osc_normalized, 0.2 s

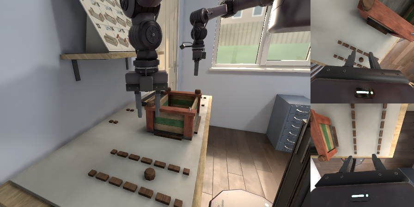R 425 -166 198, 0 0 -100, 17 -98 0, 60. L 451 360 150, 0 0 -100, -89 -45 0, 40. Camera 251 702 323, 43 -83 -34, -89 -45 -3

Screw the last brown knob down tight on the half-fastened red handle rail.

[0.000, 0.000, 0.000, 0.000, 0.000, 0.000, -0.09, -0.101, 0.193, -0.105, -0.002, -0.002, 0.194, 0.28]
